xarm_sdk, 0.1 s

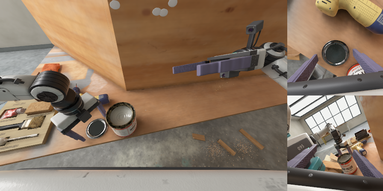R 378 -125 1193, -21 98 -5, 79 14 -59, 118. L 308 225 936, 0 0 -100, 84 -55 0, 116. Base. Head 0 51. Camera 146 0 1364, 62 0 -78, 0 -100 0
right.set_servo_cartesian([377.5, -125.4, 1193.0, -94.8, -53.6, 15.8])
right.set_gripper_position(785)
left.set_servo_cartesian([307.7, 224.6, 935.6, -179.7, 0.0, 56.7])
left.set_gripper_position(768)
base.move(0.0, 0.0, 0.0)
head.move(0.0, 51.5)

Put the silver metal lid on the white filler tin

right.set_servo_cartesian([377.6, -125.4, 1192.9, -94.8, -53.6, 15.8])
left.set_servo_cartesian([307.6, 224.6, 926.6, -179.9, 0.0, 56.6])
base.move(-0.1, 0.0, 0.0)
